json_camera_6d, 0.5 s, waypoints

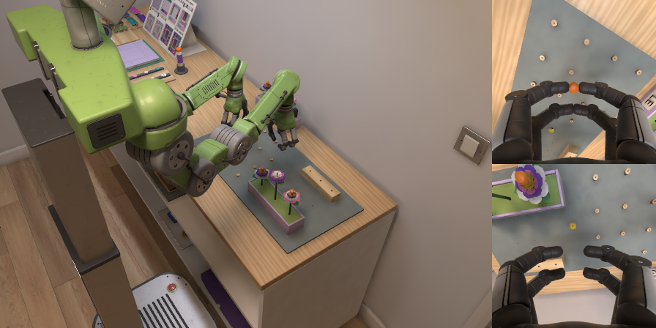R 126 -74 1552, -1 73 68, -44 -61 65, 27, tips 19 -22 130, 18 21 130, -18 21 130, -18 -21 130. L -40 -149 1702, 0 72 69, 52 -59 62, 10, tips 19 12 130, 18 -13 131, -18 -6 130, -18 6 130. Base. Camera 1180, 0 -72 -69
{"right": {"position": [0.126, -0.074, 1.552], "rotation": [-0.898, 0.296, -0.326, -0.440, -0.614, 0.655], "gripper": 0.027, "thumb": [0.019, -0.022, 0.130], "index": [0.018, 0.021, 0.130], "middle": [-0.018, 0.021, 0.130], "ring": [-0.018, -0.021, 0.130]}, "left": {"position": [-0.040, -0.149, 1.702], "rotation": [-0.856, -0.356, 0.375, 0.517, -0.591, 0.619], "gripper": 0.010, "thumb": [0.019, 0.012, 0.130], "index": [0.018, -0.013, 0.131], "middle": [-0.018, -0.006, 0.130], "ring": [-0.018, 0.006, 0.130]}, "base": [0.000, 0.000, 0.000]}

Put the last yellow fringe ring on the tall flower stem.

{"right": {"position": [0.119, 0.040, 1.651], "rotation": [-0.898, 0.303, -0.318, -0.439, -0.621, 0.649], "gripper": 0.028, "thumb": [0.019, -0.022, 0.130], "index": [0.018, 0.021, 0.131], "middle": [-0.018, 0.021, 0.131], "ring": [-0.018, -0.022, 0.130]}, "left": {"position": [-0.040, -0.149, 1.702], "rotation": [-0.856, -0.356, 0.375, 0.517, -0.590, 0.619], "gripper": 0.000, "thumb": [0.019, 0.009, 0.128], "index": [0.018, -0.008, 0.128], "middle": [-0.018, -0.001, 0.127], "ring": [-0.018, 0.001, 0.128]}, "base": [0.000, 0.000, 0.000]}
